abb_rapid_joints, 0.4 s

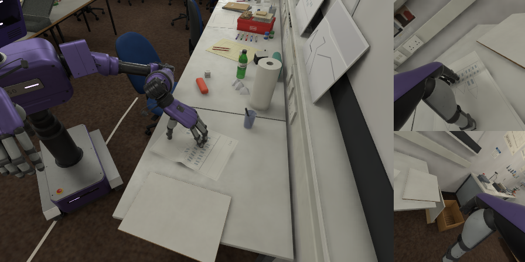R joints 116 8 -64 105 69 -116 86, 660 52 320, 0 0 -100, 100 0 0, 168, tips 26 -18 216, 37 182 218, 7 183 219, -22 184 213, -49 181 180. L joints 35 67 -6 122 42 -101 65, 699 673 25, 2 -1 -100, -76 -65 -1, 164, tips 28 9 218, 37 -180 219, 6 -182 219, -22 -181 213, -49 -176 183. Torso joints 206. Camera 1433 297 977, -58 36 -73, 53 85 0
T_ROB_R: MoveAbsJ [115.9,7.8,-63.9,104.7,69.4,-116.4,86.2], vmax, fine, tool0;
T_ROB_R: g_MoveTo 168.0;
T_ROB_R: Set_thumb [26.2,-18.4,216.2];
T_ROB_R: Set_index [36.9,182.3,218.3];
T_ROB_R: Set_middle [6.9,183.1,219.3];
T_ROB_R: Set_ring [-21.9,183.8,212.8];
T_ROB_R: Set_little [-49.1,180.7,180.0];
T_ROB_L: MoveAbsJ [34.8,66.9,-6.2,122.2,42.4,-100.7,64.9], vmax, fine, tool0;
T_ROB_L: g_MoveTo 164.0;
T_ROB_L: Set_thumb [28.0,8.9,217.7];
T_ROB_L: Set_index [36.7,-180.2,218.9];
T_ROB_L: Set_middle [6.4,-182.4,218.9];
T_ROB_L: Set_ring [-21.6,-181.0,212.5];
T_ROB_L: Set_little [-48.7,-175.8,182.7];
Set_torso [205.7];

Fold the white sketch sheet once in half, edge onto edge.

T_ROB_R: MoveAbsJ [115.9,7.8,-63.9,104.6,69.4,-116.3,86.1], vmax, fine, tool0;
T_ROB_L: MoveAbsJ [38.8,63.8,-10.3,122.8,39.5,-105.8,68.9], vmax, fine, tool0;
T_ROB_L: g_MoveTo 162.1;
T_ROB_L: Set_thumb [31.5,10.9,217.5];
T_ROB_L: Set_middle [7.5,-176.2,219.9];
T_ROB_L: Set_ring [-21.6,-181.1,212.5];
T_ROB_L: Set_little [-49.4,-178.8,181.0];
